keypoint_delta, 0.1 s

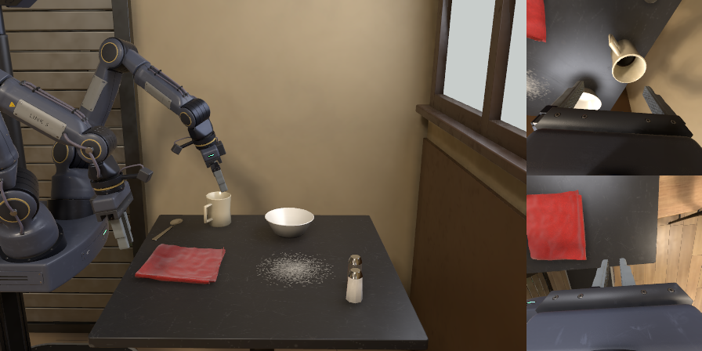R -308 469 1058, 18 98 2, -4 3 -100, 20. L -135 468 1506, 28 95 17, -25 -10 96, 110. Camera 1365, 0 29 96, 100 1 0

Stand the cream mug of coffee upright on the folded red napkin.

R499494493499500499500500499 L500501497476501503517498517
